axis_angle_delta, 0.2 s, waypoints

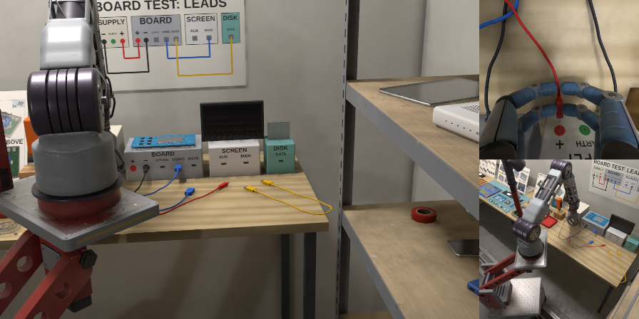R 545 433 839, -1 0 -100, -74 67 0, 4, tips 19 -10 130, 18 10 130, -18 12 131, -18 -11 131. Base. Camera -304 -957 1437, 68 66 -33, 69 -72 -3

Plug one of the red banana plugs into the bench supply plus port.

position: 0.1 0.1 0.0; rotation: 0.89 -0.38 0.27 0.1; gripper: 0.4; index: 0.0 0.0 0.0; middle: 0.0 -1.2 -0.6; ring: 0.0 1.0 -0.6
base: 0.0 0.0 0.0
